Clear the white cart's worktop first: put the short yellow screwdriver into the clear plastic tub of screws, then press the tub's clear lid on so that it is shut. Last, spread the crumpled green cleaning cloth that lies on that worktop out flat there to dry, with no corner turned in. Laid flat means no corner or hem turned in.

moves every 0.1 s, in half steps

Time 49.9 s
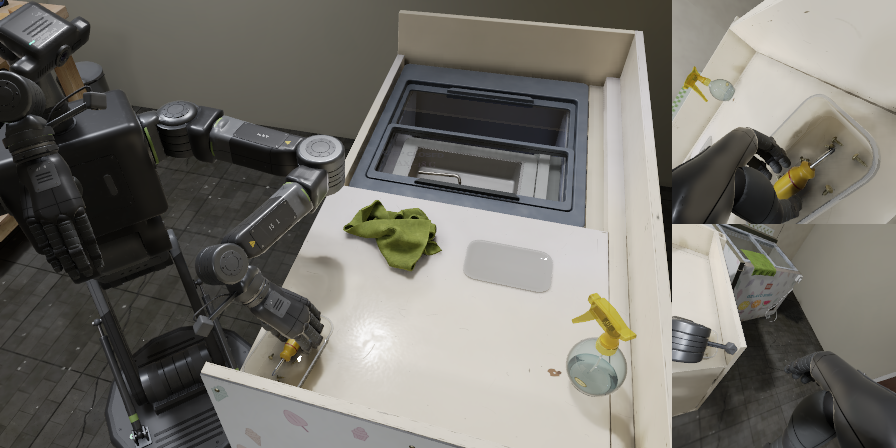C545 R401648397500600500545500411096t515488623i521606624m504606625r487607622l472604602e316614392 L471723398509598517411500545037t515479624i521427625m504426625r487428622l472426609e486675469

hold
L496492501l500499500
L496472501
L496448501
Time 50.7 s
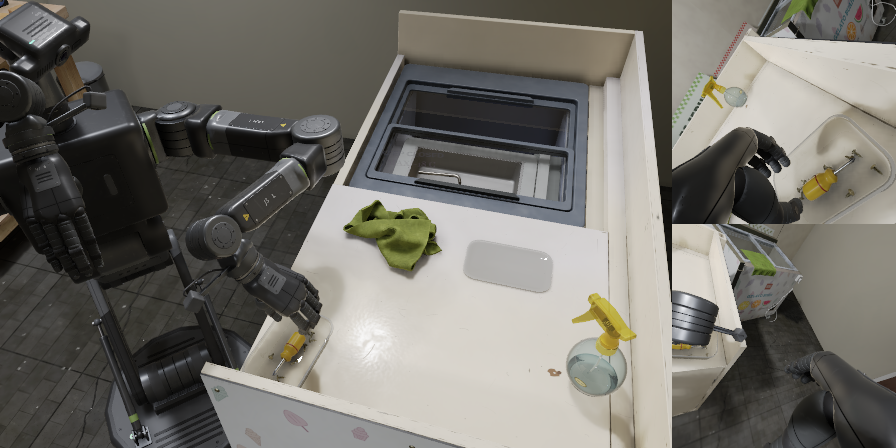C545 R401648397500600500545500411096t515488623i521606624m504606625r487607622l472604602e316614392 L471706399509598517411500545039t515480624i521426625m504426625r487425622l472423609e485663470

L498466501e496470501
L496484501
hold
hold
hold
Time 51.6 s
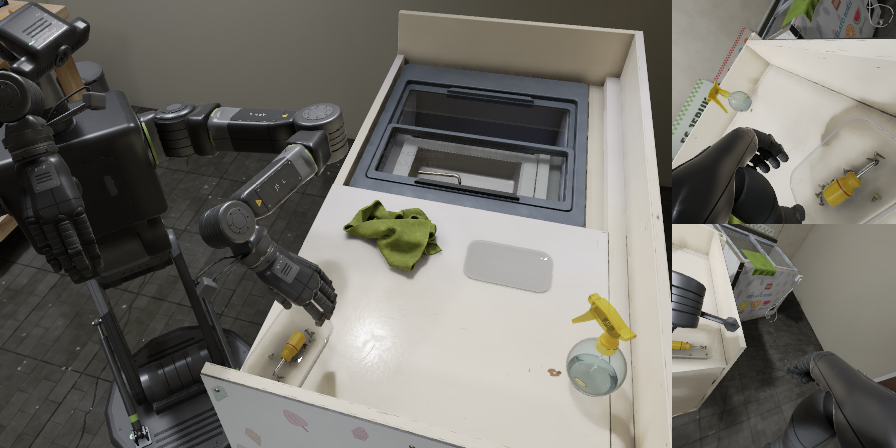C545 R401648397500600500545500411096t515488623i521606624m504606625r487607622l472604602e316614392 L480703402511598518413501550057t515489624i521417625m504417625r487416622l472414609e487660477

L599496543504518494500e521508582
L599494543504518492500e516506581
L599494543504518492500e511506578
L599494543504518492500
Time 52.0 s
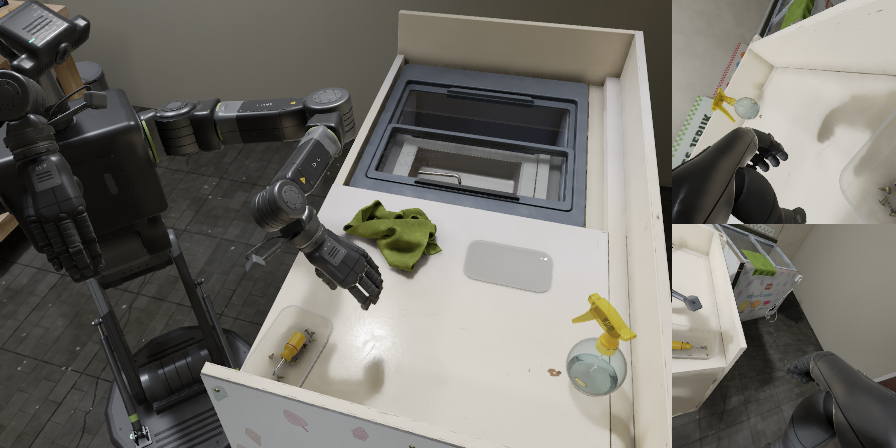C545 R401648397500600500545500411096t515488623i521606624m504606625r487607622l472604602e316613392 L501702411518597519421502561060t515490624i521416625m504416625r487415622l472413609e491662493

L600494541504518492500
L598492541502518493500
L599496543504518492500
L599496543504518492500
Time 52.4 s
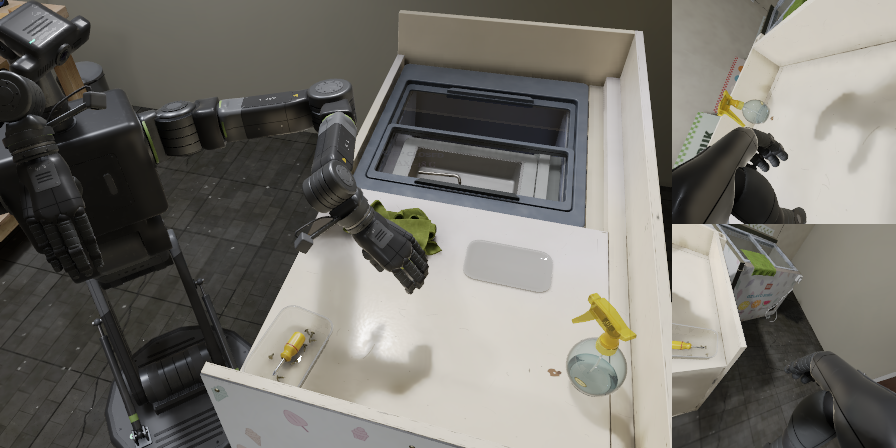C545 R401648397500600500545500411096t515488623i521606624m504606625r487607622l472604602e316614392 L522702419524595519429504571060t515490624i521416625m504416625r487415622l472413609e491665506

L598496541504518492500
L598494541504518492500
L598494541504518492500
Re501500502 L596496542504518492500e497498518
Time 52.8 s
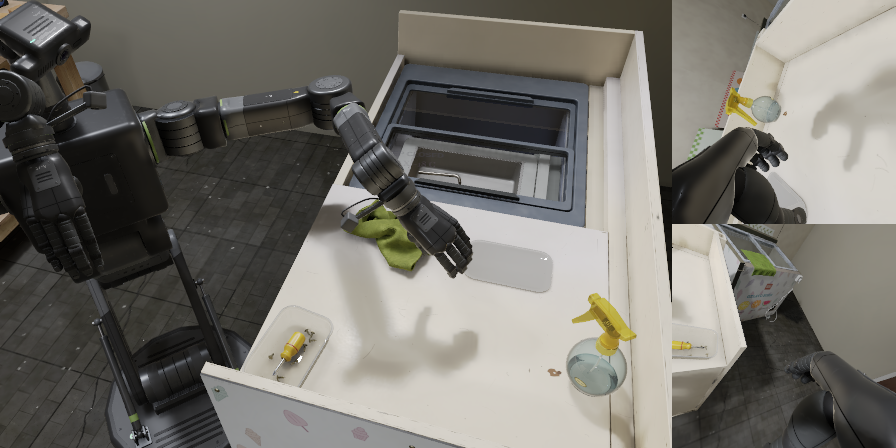C545 R401648397500600500545500411096t515488623i521606624m504606625r487607622l472604602e315614392 L544701428531593519439504579060t515490624i521416625m504416625r487415622l472413609e491667513

L593502541504518492500
L590508538502516493500
L579518535503510495500
L566522529501504497500
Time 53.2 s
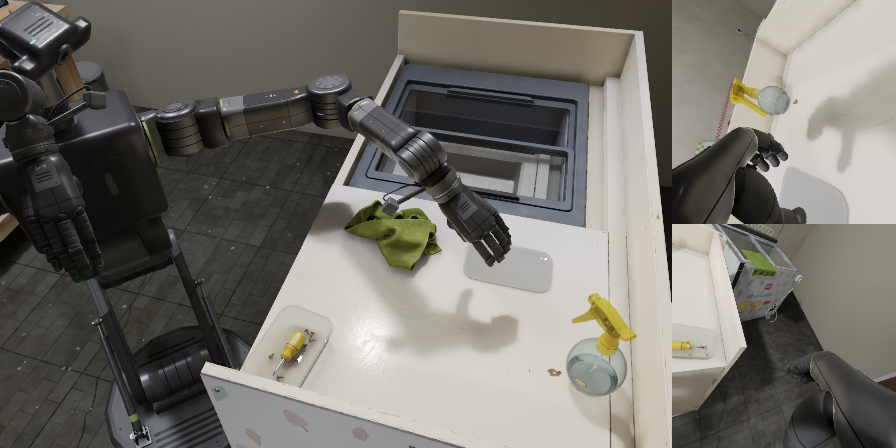C545 R401648397500600500545500411096t515488623i521606624m504606625r487607622l472604602e315614392 L563704436536591518448504585060t515490624i521416625m504416625r487415622l472413609e491667513

L561528524
L558532523
L554536522
L552536523
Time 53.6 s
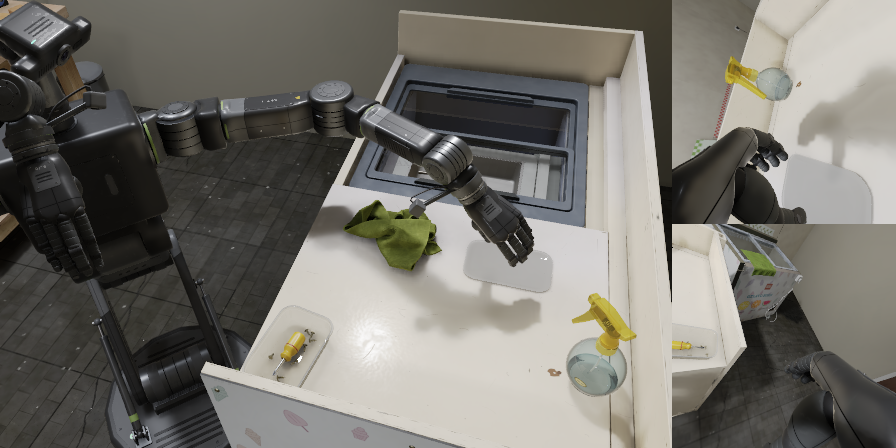C545 R401648397500600500545500411096t515488623i521606624m504606625r487607622l472604602e315614392 L575711441536591518449504586060t515490624i521416625m504416625r487415622l472413609e491669509

L549534522
L542528518
L522514510
L506504504
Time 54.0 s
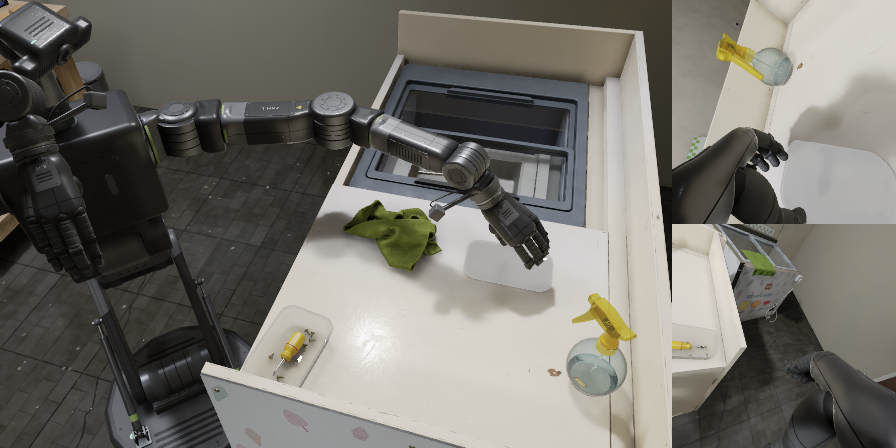C545 R401648397500600500545500411096t515488623i521606624m504606625r487607622l472604602e315614392 L584717445536591518449504586060t515490624i521416625m504416625r487415622l472413609e492671502

hold
hold
hold
L496512501
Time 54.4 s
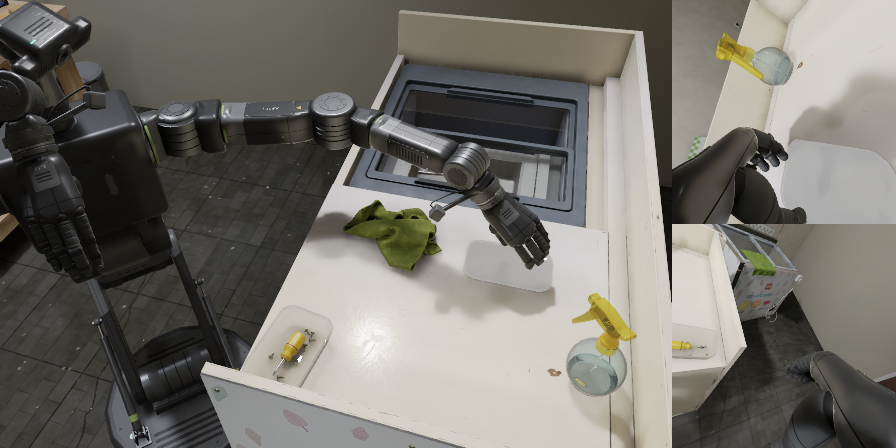C545 R401648397500600500545500411096t515488623i521606624m504606625r487607622l472604602e315614392 L584717445537591518449504586060t515490624i521416625m504416625r487415622l472413609e492671502

L496530501
L496538501
L495534497
L484520478499500503500e500502487
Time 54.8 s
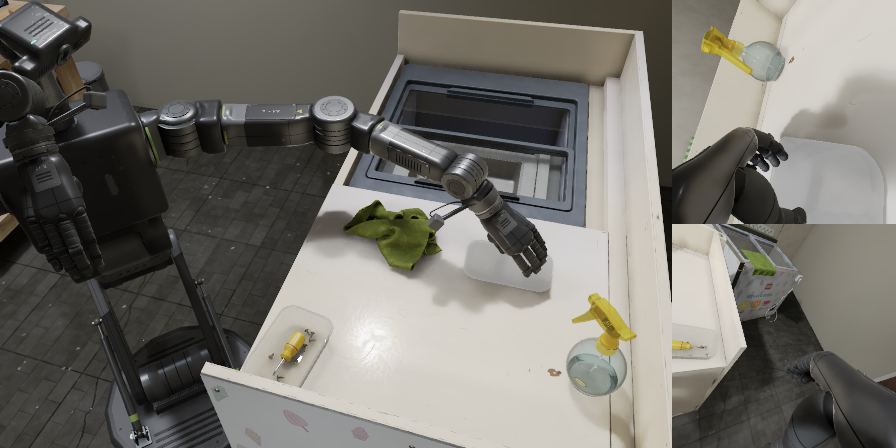C545 R401648397500600500545500411096t515488623i521606624m504606625r487607622l472604602e315614392 L584724445537591518449504586060t514491624i521416625m504416625r487415622l472413609e492674502

L470506453497500505500e498492482
L458504430496502506500
L452504417496500508500t505499500
L449504416497500509500
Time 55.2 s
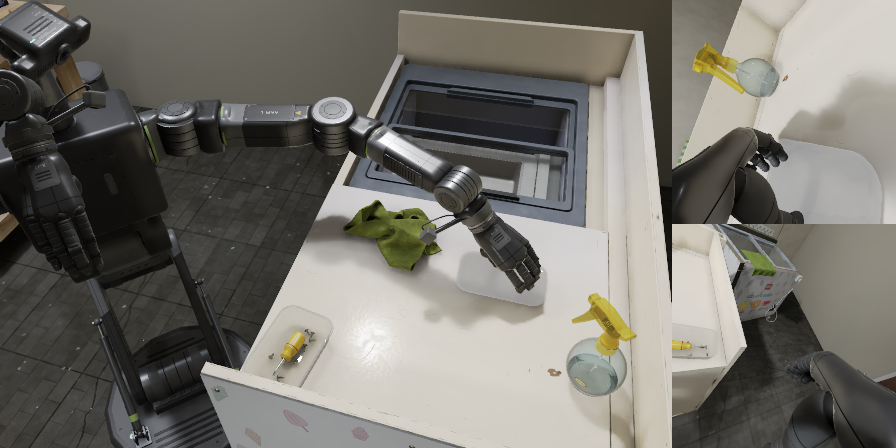C545 R401648397500600500545500411096t515488623i521606624m504606625r487607622l472604602e315614392 L578725434534593515448504585061t511492624i520416625m504416625r487415622l472413609e492672498

L443504418497500509500t507498500i501499500
L434504429494500513500t507497501
L424504443490500516500t508497501i502499501
L414504463490500520500
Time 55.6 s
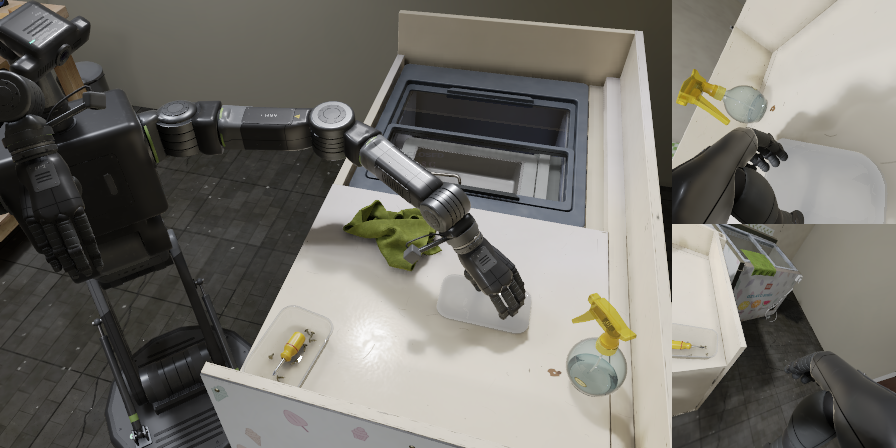C545 R401648397500600500545500411096t515488623i521606624m504606625r487607622l472604602e315614392 L565724419526596512448504585061t511491624i521415625m504416625r487415622l472413609e492672494

L407504480487500525500t509498501
L405506493486500528500t510499501e502494550
L403506500486500528500
L401508507489498523500t510502500i499501499
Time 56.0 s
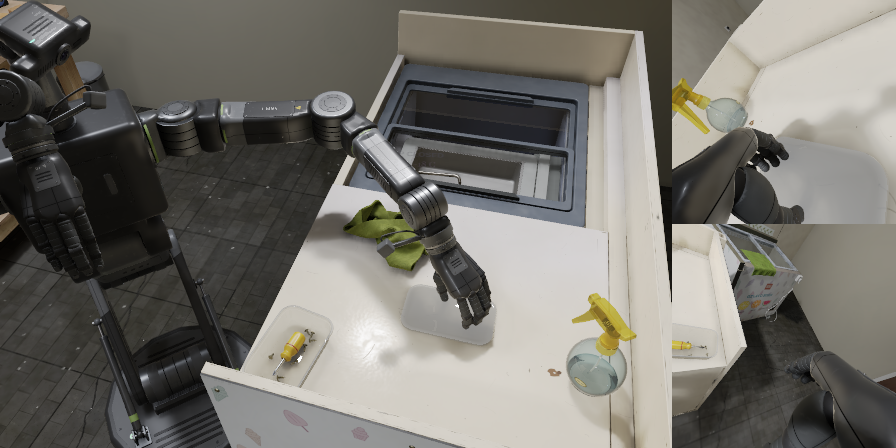C545 R401648397500600500545500411096t515488623i521606624m504606625r487607622l472604602e315613392 L547724416509600503448502585057t514487625i522415626m504416625r487415622l472413609e492671503

L401508514491498518500t509503500
L401508520t508505500
L403506526497500505500
L404506529t503507500
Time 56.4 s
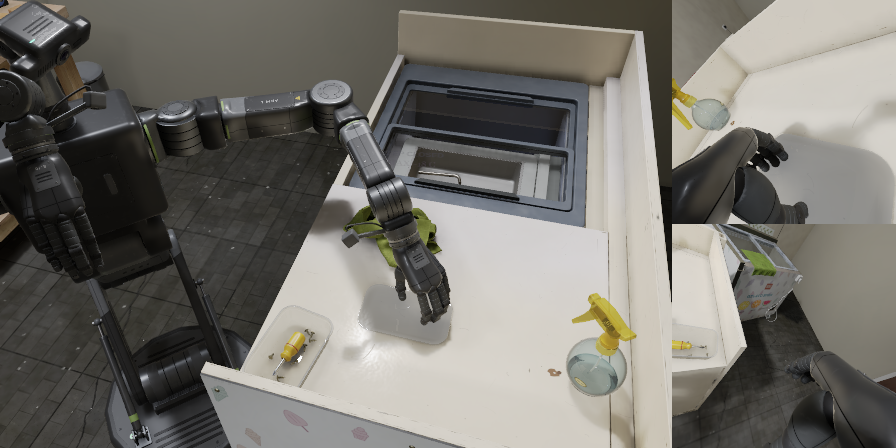C545 R401648397500600500545500411096t515488623i521606624m504606625r487607622l472604602e315614392 L527725419501600499447502585056t520487624i521416625m504416625r487415622l472413609e491671515

L405506531501500502500
L406506533t500507500
L406506533t499507500
L405506531t499507500
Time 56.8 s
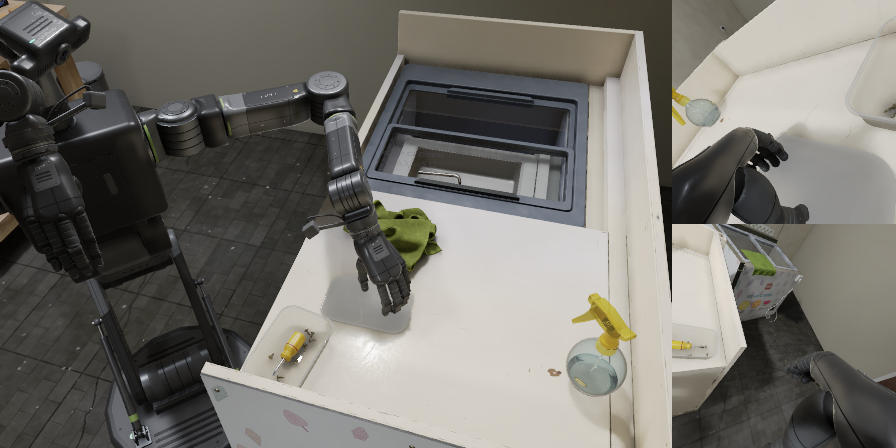C545 R401648397500600500545500411096t515488623i521606624m504606625r487607622l472604602e315613392 L509725425501600499447502585059t518489624i521416625m504416625r487415622l472413609e488671525

L405506531t499507500
L405506531
L404506529t500505500
L404506529
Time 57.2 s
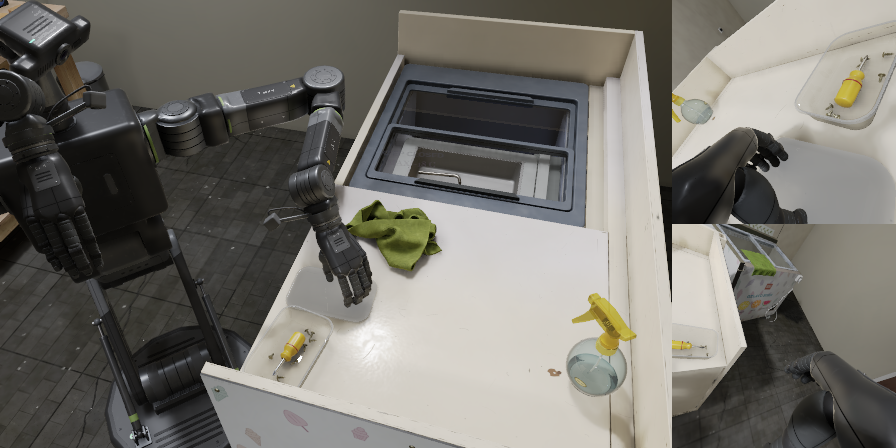C545 R401648397500600500545500411096t515488623i521606624m504606625r487607622l472604602e315613392 L491725431501600499447502585061t515492624i521416625m504416625r487415622l472413609e486672531

L406506529
L420506524
L435504521t501501500
L460504513t502501501
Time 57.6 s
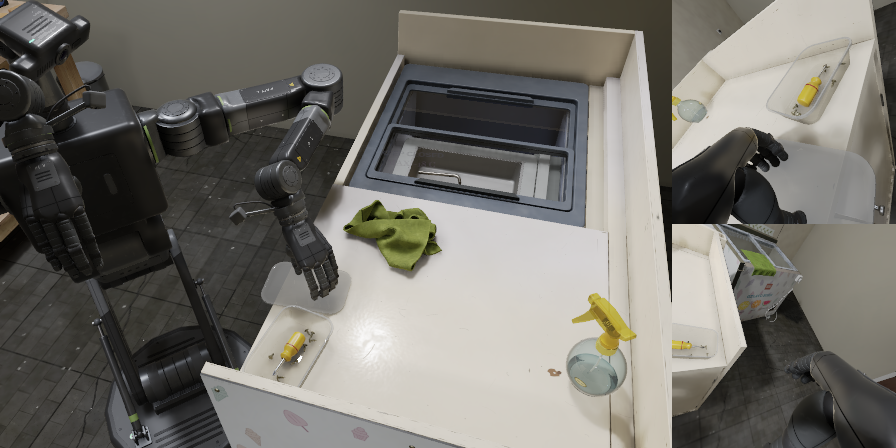C545 R400648397500600500545500411096t515488623i521606624m504606625r487607622l472604602e315613392 L475725436501600499447502585062t514493624i521416625m504416625r487415622l472413609e485672533

Lt503502501
Lt503502501
hold
Lt503500500
L494506500t501497500i500506500m500506500r500506500l500505500
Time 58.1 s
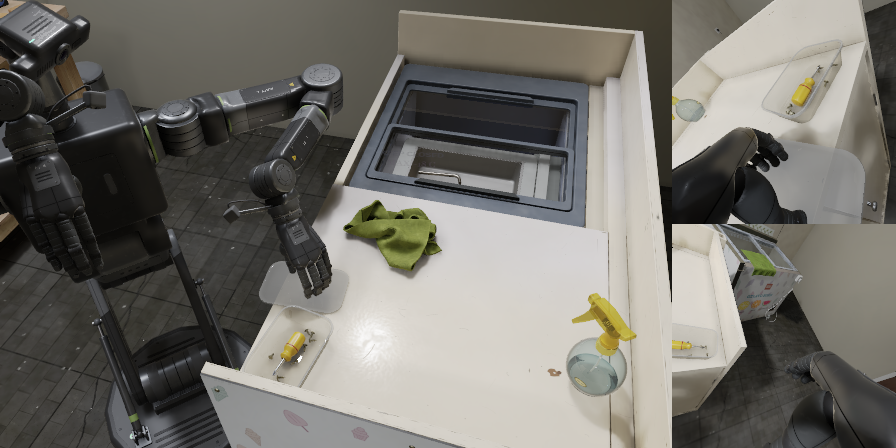C545 R401648397500600500545500411096t515488623i521606624m504606625r487607622l472604602e316613392 L473725437500600499447501585062t514493625i521416625m504416625r487415622l472413609e485672533

L484506503t501491499i500511500m500511500r500511500l500511500
L482492502501502497500t501489500i500505500m500507500r500506500
L486468496505506496500t503489500i500505500m500505500r500505500l500503500
L489450487509512495500i500505500l500501500
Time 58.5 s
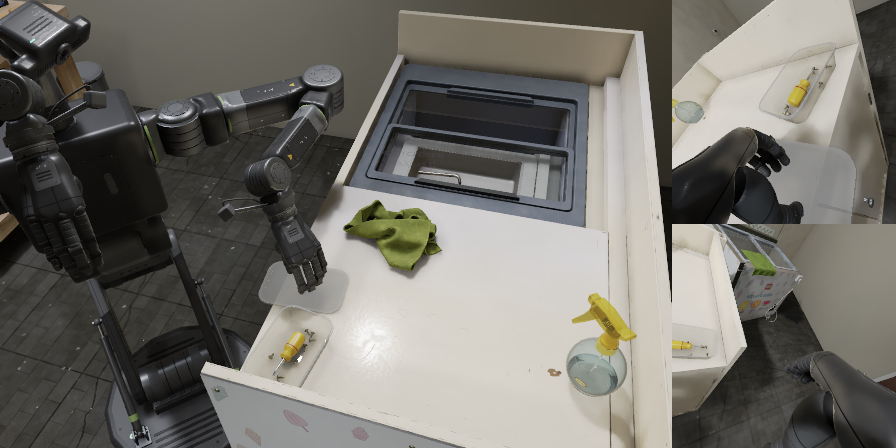C545 R401648397500600500545500411096t515488623i521606624m504606625r487607622l472604602e315614392 L470722437501600501449500586043t515482624i521424625m504425625r487424622l472424609e486671531

L484450484515518493500t502478495i500515498m500508498
L479462482522526489500t500500499i500501500m500501500
Re503500501 L475474481531538486500t500504501e520478426
L472482480537544484500
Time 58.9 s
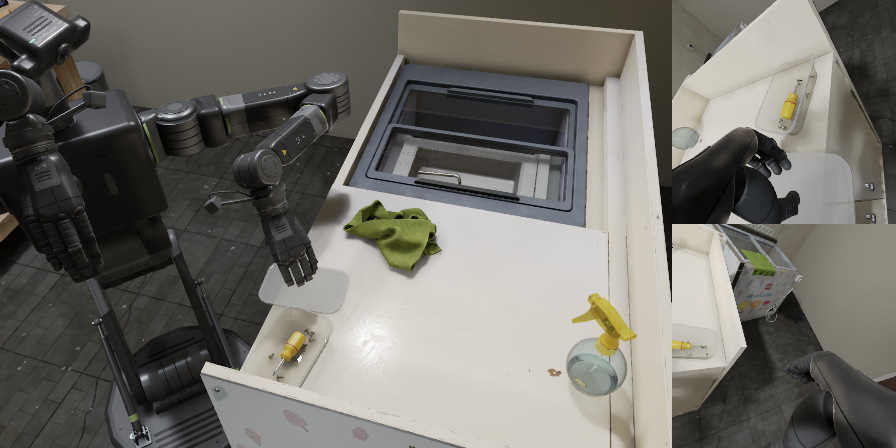C545 R401648397500600500545500411096t515488623i521606624m504606625r487607622l472604602e315613392 L467714434510598515465489593032t515476623i521429625m504428625r487426622l472424609e489669520

L470486478539546483500
L466490480541546482500t500501500
L464490480539546483500
L465490482539548483500
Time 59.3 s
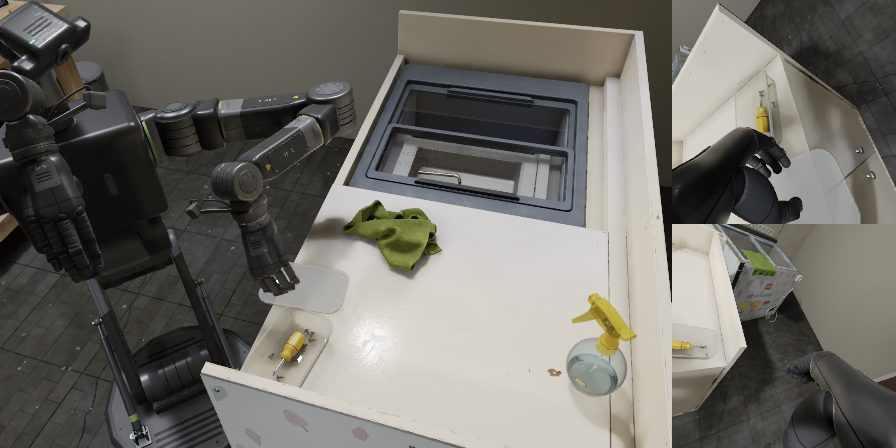C545 R401648397500600500545500411096t515488623i521606624m504606625r487607622l472604602e315613392 L462712431530589535494465594037t515479624i521427625m504427625r487426622l472424609e491664500

L465492484539548483500
L465496489541546482500e485474410
L464500493541546482500e481472416
L467504496539546483500
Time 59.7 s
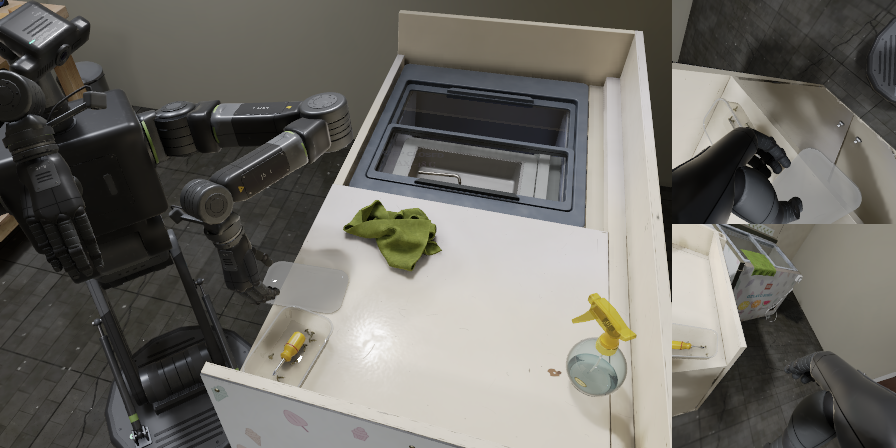C545 R401648397500600500545500411096t515488623i521606624m504606625r487607622l472604602e316614392 L456711428553572544517439578037t515479624i521427625m504427625r487426622l472424609e488658481

L469508502539546483500
L470510506539546483500e469476430
L469514508539546483500e464458434
L470514510539546483500e458452436
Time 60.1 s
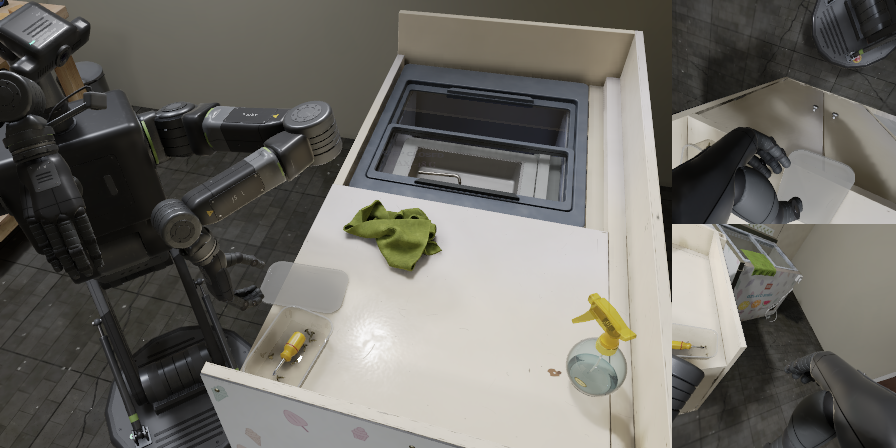C545 R401648397500600500545500411096t515488623i521606624m504606625r487607622l472604602e316614392 L451712429576552540530418549037t515479624i521427625m504427625r487426622l472424609e482653466

L472516511537546484500e452456438
L477518512537544486500e453472442
L478520511537544486500e451478442
L482530510530534488500e458490449
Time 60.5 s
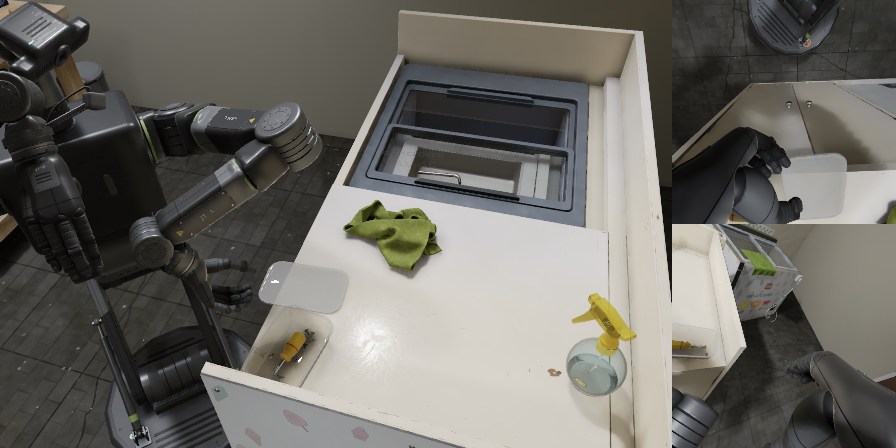C545 R401648397500600500545500411096t515488623i521606624m504606625r487607622l472604602e316614392 L447716430591533525530406514037t515479624i521427625m504427625r487426622l472424609e472647454

L485540507515518493500e470502461
L489550506
L495554504
L499542503
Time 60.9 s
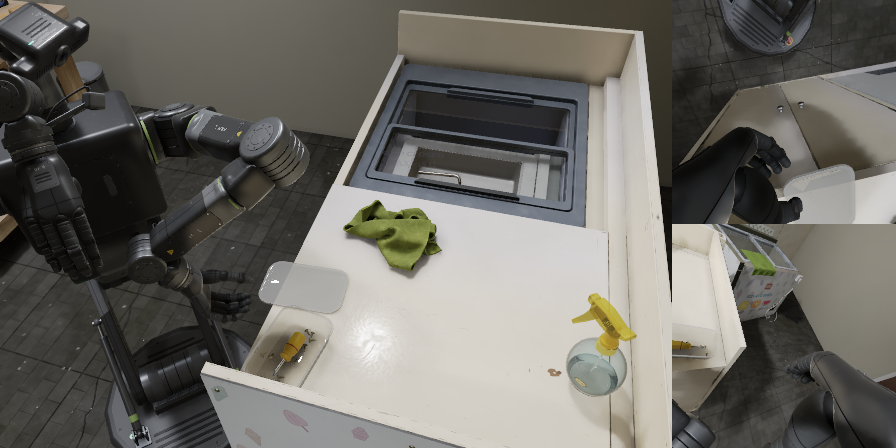C545 R400648397500600500545500411096t515488623i521606624m504606625r487607622l472604602e316614392 L445725431594529519528404505037t515479624i521427625m504427625r487426622l472424609e468650447

L499522503
L498504501
hold
hold
L511498503
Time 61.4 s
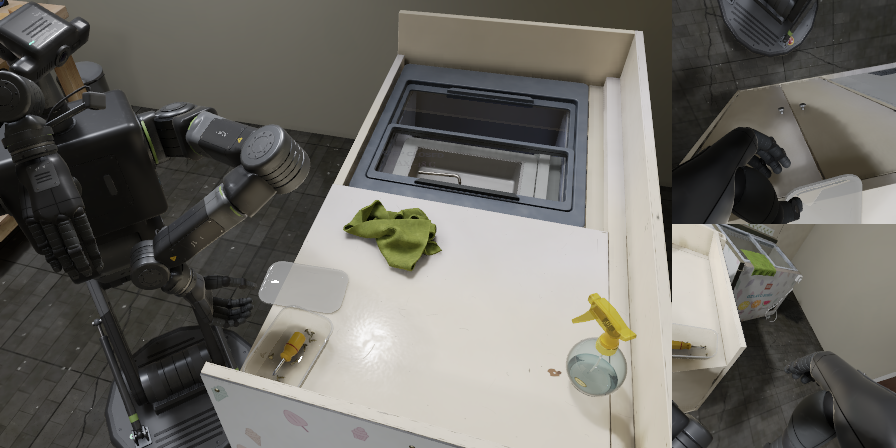C545 R401648397500600500545500411096t515488623i521606624m504606625r487607622l472604602e316614392 L445728431594529519528404506037t515479624i521427625m504427625r487426622l472424609e468652446

L524498503
L533498504
L533498504
L531498505
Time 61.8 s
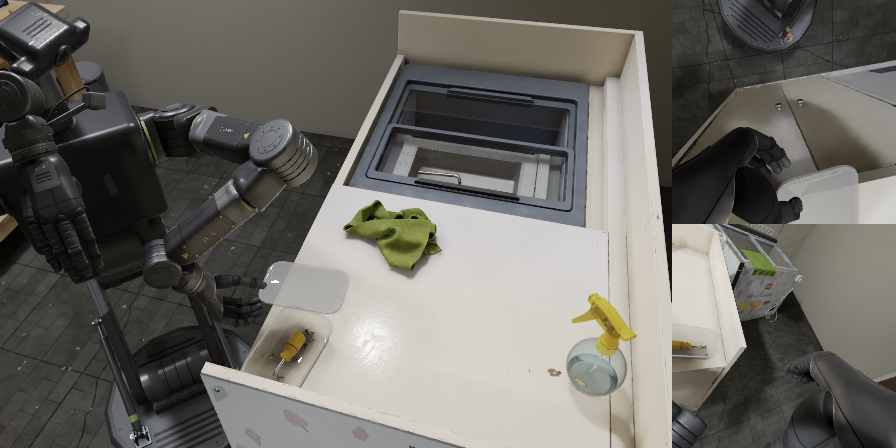C545 R401648397500600500545500411096t515488623i521606624m504606625r487607622l472604602e316614392 L451728432594529520529404506037t515479624i521427625m504427625r487426622l472424609e472652451

L526498502500498500500
L515498501
hold
hold
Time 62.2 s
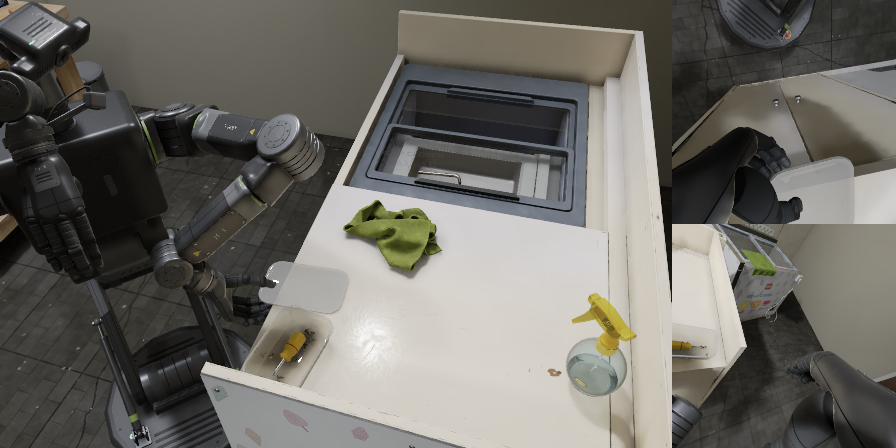C545 R401648397500600500545500411096t515488623i521606624m504606625r487607622l472604602e316614392 L455728432593529520529404506037t515479624i521427625m504427625r487426622l472424609e474652454

hold
Lt500495500i500504500m500505500r500505500l500504500
hold
Li500504500m500505500r500505500l500504500
Lt500496500i500504500m500505500r500505500l500505500
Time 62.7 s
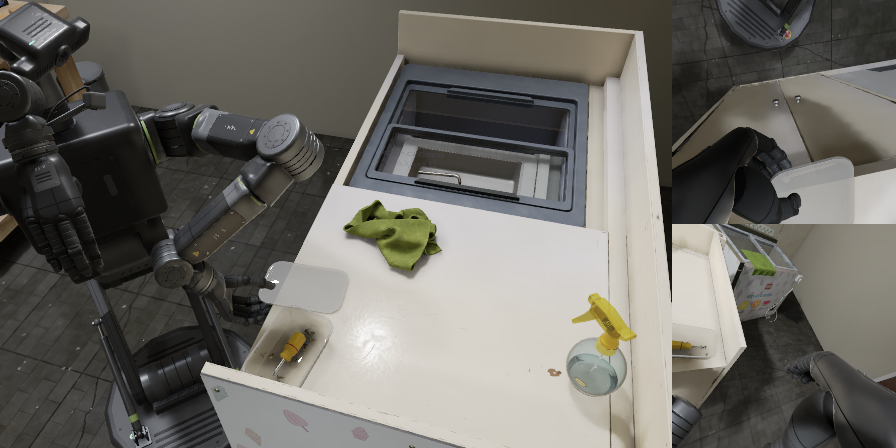C545 R401648397500600500545500411096t515488623i521606624m504606625r487607622l472604602e316614392 L455728432593529520529404506028t515475624i521432625m504432625r487431622l472428609e474652454

Lt500496500i500504500m500505500r500505500l500505500
Lt500496500i500504500m500505500r500505500l500506500
Lt500496500i500504500m500505500r500505500l501506500
Lt500496500i500504500m500505500r500505500l501506500
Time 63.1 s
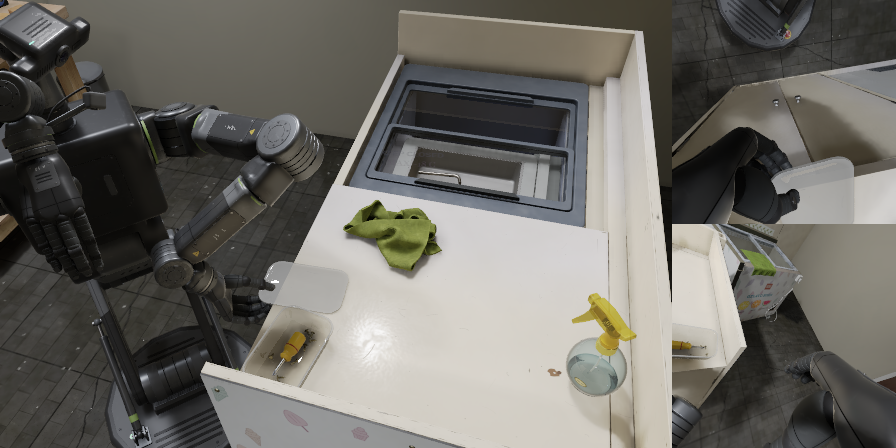C545 R401648397500600500545500411096t515488623i521606624m504606625r487607622l472604602e316614392 L455728432593529520529404506017t515470624i521437625m504439625r487438622l472436610e474652454

Lt500496500i500504500m500505500r500505500l500506500
Lt500496500i500505500m500505500r500505500l500506500
Lt499496500i500505500m500505500r500505500l500506500
Lt499496500i500505500m500505500r500506500l500506500
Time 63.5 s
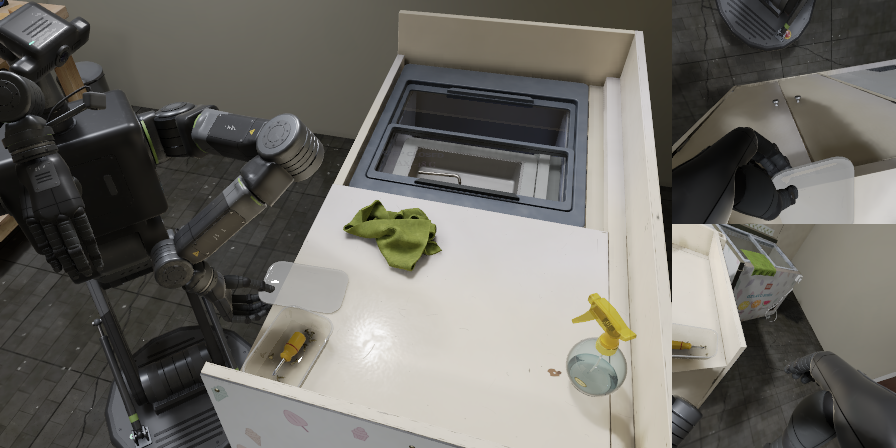C545 R401648397500600500545500411096t515488623i521606624m504606625r487607622l472604602e316614392 L455728432593529520529404506006t515465624i521443625m504445626r487444622l472444610e474652454

Lt500495500i500505500m500505500r500506500
Lt500495500i500505500
Lt500499499i500503500m500501499r500504499l500502500
Lt501493497i500502498m500502498r501505499l500503500
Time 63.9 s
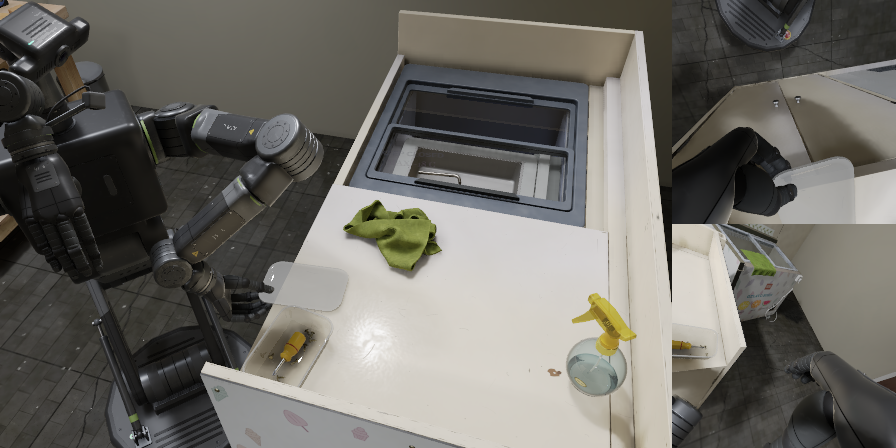C545 R400648397500600500545500411096t515488623i521606624m504606625r487607622l472604602e316614392 L454728432593529520529404506001t515464625i521447626m504448626r487447622l472447610e474652453

Lt502486494i500505497m500504497
Lt502482494i499506497m500505498
L503488501i499507497r501504498
L504470501t501485494
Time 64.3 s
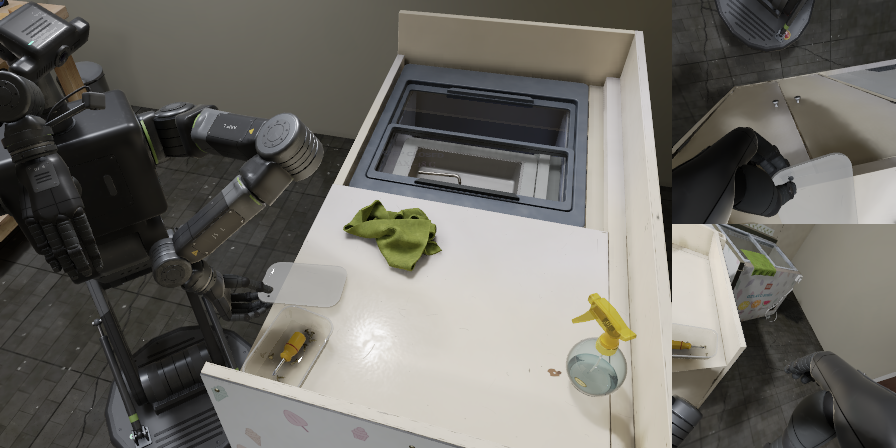C545 R400648397500600500545500411096t515488623i521606624m504606625r487607622l472604602e316614392 L454727432594529520529404505000t515461624i521446625m504448625r488449622l472450610e474651454

L508450497i500508497m500505497
L511438496t501488496i500507498m500504498r500502499
L514434498t500491497i500506498r499500500e506460532
L514438498m501502499e504462530
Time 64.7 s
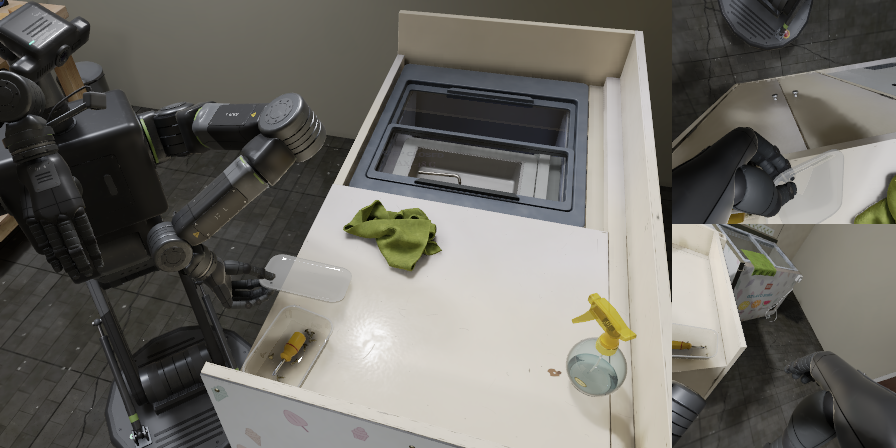C545 R401648397500600500545500411096t515488623i521606624m504606625r487607622l472604602e316614392 L457715431593529520529404506000t516461624i521447625m504449625r487451621l472450610e475645459

L509452497
hold
hold
L498498501
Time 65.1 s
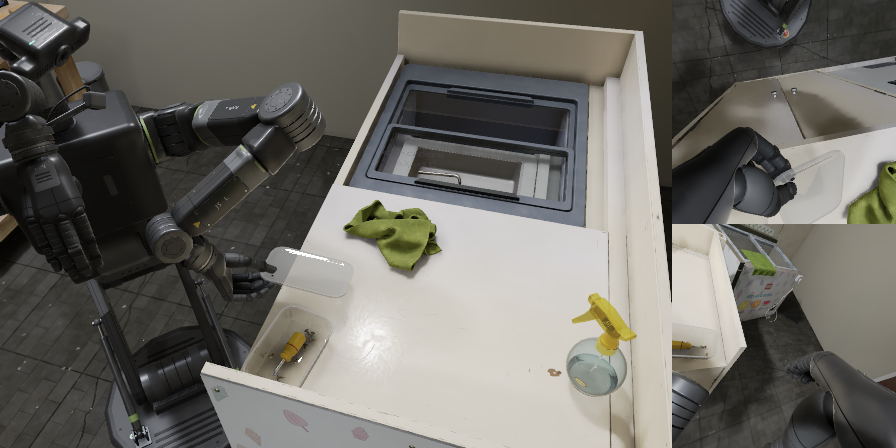C545 R401648397500600500545500411096t515488623i521606624m504606625r487607622l472604602e316614392 L458711431593529520529404506000t516461624i521447625m505449625r487450622l472450610e476641462

hold
L499498498500504500500
L504494488499516498500
L510492478501530496500
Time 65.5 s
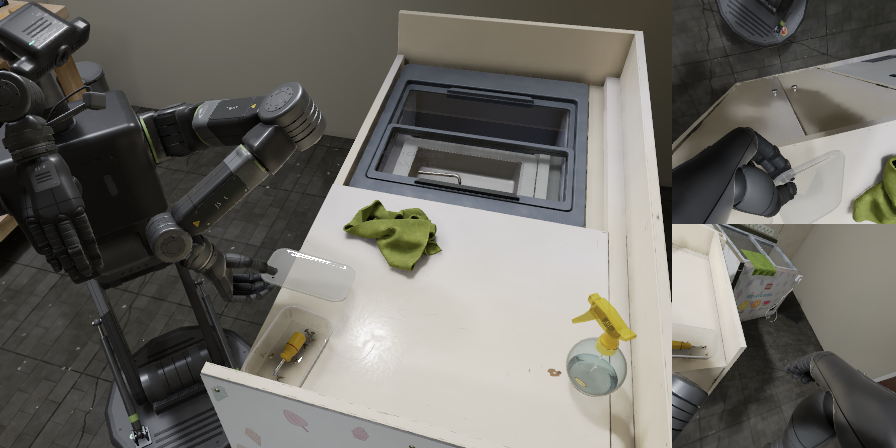C545 R401648397500600500545500411096t515488623i521606624m504606625r487607622l472604602e316614392 L459710429595529513528404504000t516461624i521447625m505449625r487450622l472450610e476641462

L514490472503536495500
L516490472503538497500
L516490472503540497500
L516492472503540495500
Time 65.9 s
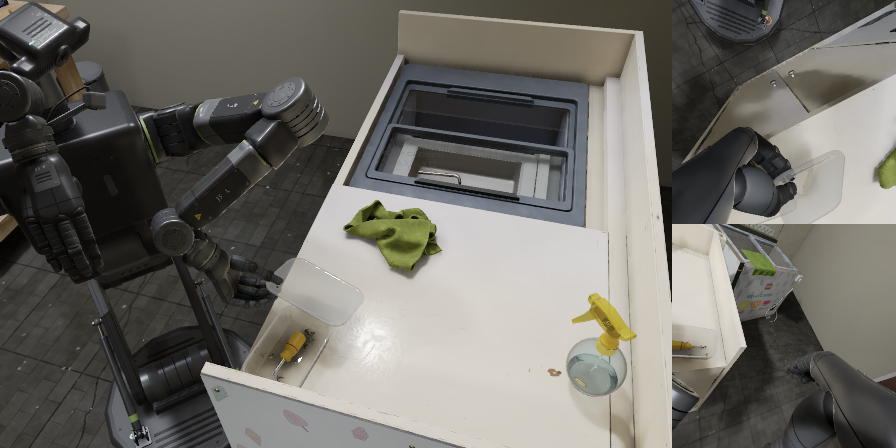C545 R401648397500600500545500411096t515488623i521606624m504606625r487607622l472604602e316614392 L463709422596526487525403494000t516461624i521447625m505449625r487450622l472450610e477641465

L516490472501538496500e507492521
L515490470501538496500
L515490470503540495500t499490496i499505498r501501500
L518490471503538497500
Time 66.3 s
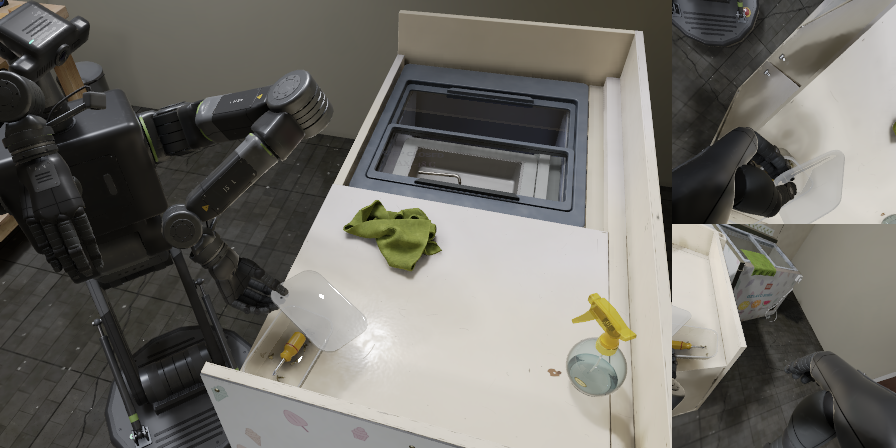C545 R401648397500600500545500411096t515488623i521606624m504606625r487607622l472604602e316613392 L466707414589523462520403486000t515461624i521447625m505449625r487450622l472450610e479640469

L518488473503538497500
L517490475501538496500
L515494482501538496500
L513494489503538495500e526522554
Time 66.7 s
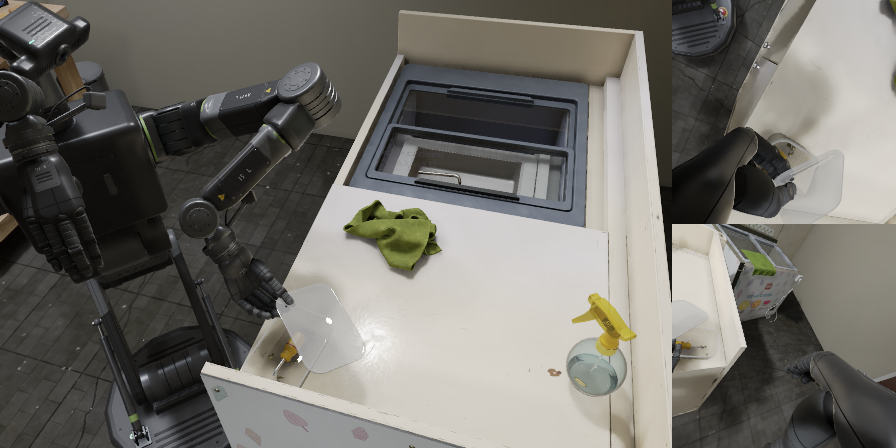C545 R401648397500600500545500411096t515488623i521606624m504606625r487607622l472604602e316613392 L470706408577522439513403481000t515461624i520447625m505449625r488450622l472450610e483641478

L511496501503538495500e530534564
L509500508503538497500e528534571
L506500513503540497500e524538578
L505500515503540495500e524548585
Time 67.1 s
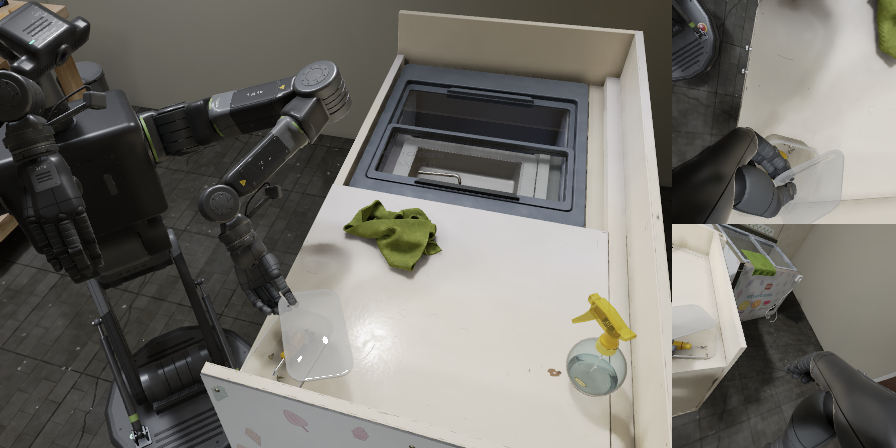C545 R401648397500600500545500411096t515488623i521606624m504606625r487607622l472604602e316614392 L471706409557522421504403476000t515461624i520447625m505449625r488450622l472450610e488648492

L503502522501538496500e516556587
L504502524501538496500e509556592
L502504527503538495500e505552597
L503502528503538495500
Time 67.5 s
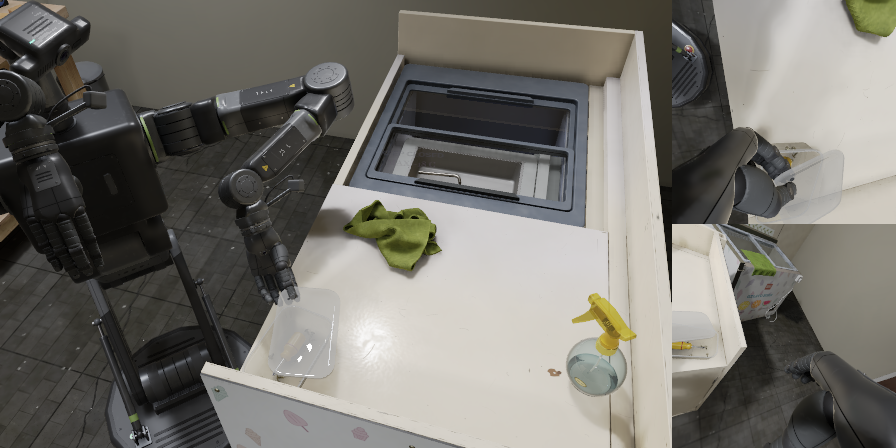C545 R401648397500600500545500411096t515488623i521606624m504606625r487607622l472604602e316613392 L472707414535522409494403475000t515461624i520447625m505449625r488450622l472450610e490659511

L501504529503538495500
L502504527503540495500
L502504527503540495500
L504504524503536497500
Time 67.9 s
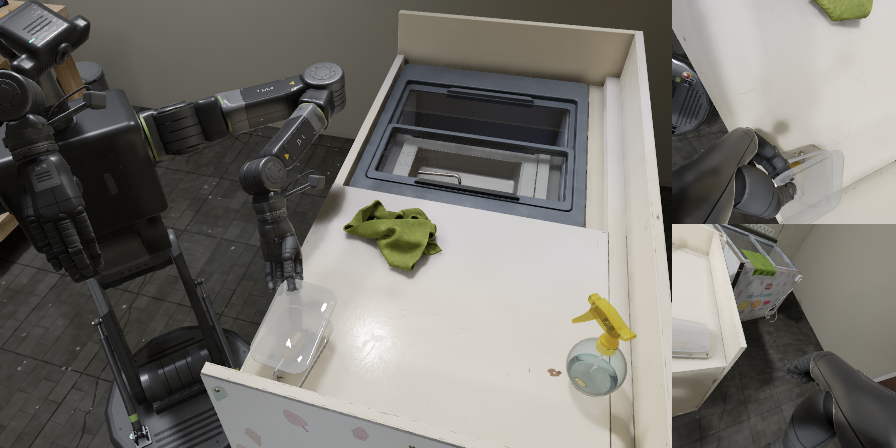C545 R401648397500600500545500411096t515488623i521606624m504606625r487607622l472604602e315613392 L471708420509523403485404476000t515461624i520447625m505449625r488450622l472450610e487669529

L502502514501522497500
hold
hold
L497498497
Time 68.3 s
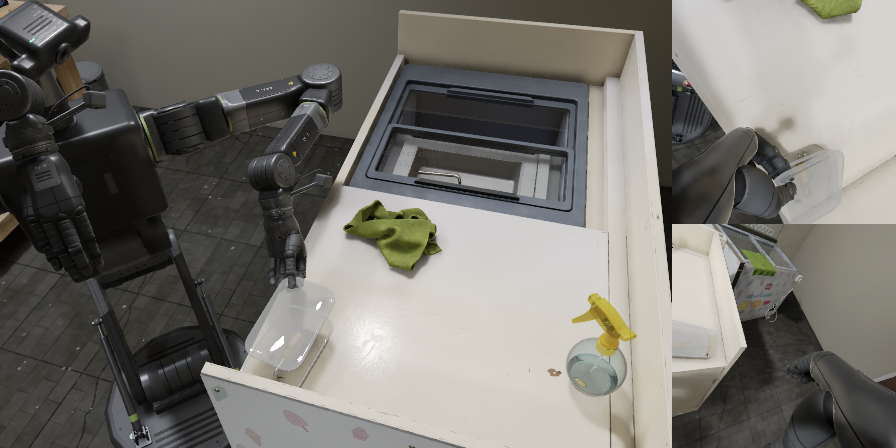C545 R401648397500600500545500411096t515488623i521606624m504606625r487607622l472604602e315613392 L471709421503523403483404477000t515461624i520447625m505449625r488450622l472450610e485672534

hold
hold
L498510501500502500500
L496522499499502503500
L496530499
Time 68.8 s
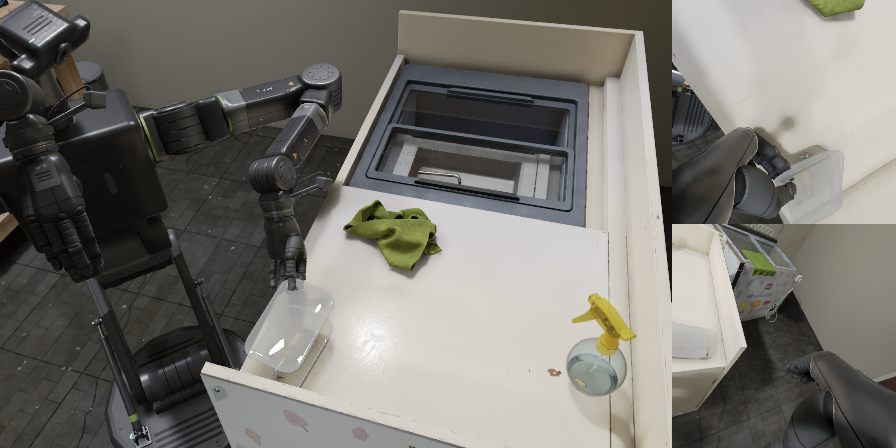C545 R401648397500600500545500411096t515488623i521606624m504606625r487607622l472604602e315613392 L471711421502523403483404477000t515461624i520447625m505449625r488450622l472450610e484672534

L497530499501500504500
L497528499501500504500
L496526499
L496516501
